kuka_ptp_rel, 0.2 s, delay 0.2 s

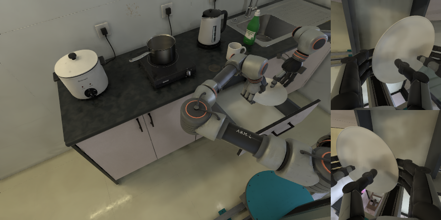R joints 83 41 -75 111 -83 81 -20, 455 -80 923, 0 37 -93, 0 -93 -37, 40, tips 0 -30 145, 23 29 147, 0 28 147, -23 28 147. L joints 94 39 -89 110 -78 71 -20, 455 60 922, 0 -38 -93, 0 -93 38, 41, tips 0 30 145, 23 -28 146, 0 -29 146, -23 -28 147. Torso joints 575. Base. Camera 98 672 1605, 58 -20 -79, -44 -89 -9

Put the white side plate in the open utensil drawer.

R: PTP_REL {A1 -0.06, A2 0.18, A3 0.04, A4 0.08, A5 0.04, A6 -0.04, A7 -0.11}
R: GRIP(36.6)
L: PTP_REL {A1 0.06, A2 -0.17, A3 -0.02, A4 -0.04, A5 -0.03, A6 0.03, A7 0.14}
L: GRIP(37.7)
SET_base({forward 0.0, left -8.1, turn_left 0.01})
